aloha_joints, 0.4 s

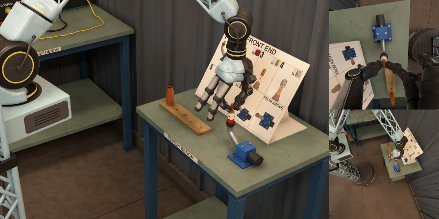R joints 4 43 -34 102 33 45 143, 646 -327 1024, 1 0 -100, -95 32 0, 4, tips 0 -15 175, 30 95 176, 0 12 177, -30 108 171. Torso joints 617. Base. Camera -515 -1257 1880, 58 63 -51, 74 -68 1
[0.071, 0.748, -0.602, 1.782, 0.578, 0.789, 2.502, 0.03, 0.000, -0.015, 0.175, 0.030, 0.095, 0.176, 0.000, 0.012, 0.177, -0.030, 0.108, 0.171, 0.617, 0.000, 0.000, 0.000]

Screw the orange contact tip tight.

[0.070, 0.745, -0.601, 1.783, 0.576, 0.792, 2.500, 0.05, 0.000, -0.017, 0.175, 0.030, 0.096, 0.176, 0.000, 0.014, 0.177, -0.030, 0.108, 0.170, 0.617, 0.000, 0.000, 0.001]
